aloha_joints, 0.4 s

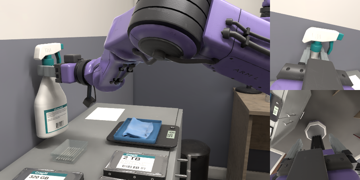R joints 142 28 76 108 102 108 -141, 357 -39 258, 0 0 -100, 0 -100 0, 94. L joints 145 59 17 97 -159 -60 136, 667 544 233, 85 53 -1, 53 -85 0, 32. Torso joints 629. Camera -69 699 337, 83 -51 -23, -53 -85 0
[2.532, 1.037, 0.295, 1.690, -2.773, -1.053, 2.369, 0.35, 2.472, 0.484, 1.325, 1.882, 1.777, 1.884, -2.458, 1.00, 0.629]

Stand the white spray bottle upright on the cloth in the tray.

[2.574, 1.041, 0.289, 1.705, -2.754, -1.056, 2.335, 0.00, 2.474, 0.489, 1.326, 1.889, 1.777, 1.882, -2.455, 1.00, 0.629]
